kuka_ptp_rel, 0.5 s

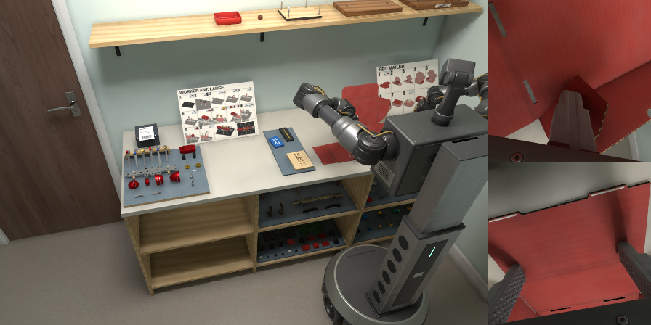R joints 94 50 -121 105 -46 6 56, 482 -290 817, 1 33 -94, -100 4 0, 100. L joints 96 19 -118 114 -39 -6 -31, 435 27 855, -1 -42 -91, -52 -77 37, 0. Torso joints 712. Base. Camera -801 983 2037, 72 -20 -66, -27 -96 0

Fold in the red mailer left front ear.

R: PTP_REL {A1 0.31, A2 0.09, A3 0.06, A4 0.26, A5 -0.24, A6 0.07, A7 0.19}
R: GRIP(100.1)
L: PTP_REL {A1 0.45, A2 3.89, A3 -1.75, A4 3.08, A5 3.15, A6 -3.49, A7 -4.93}
L: GRIP(0.4)
SET_torso({t1 -2.3})
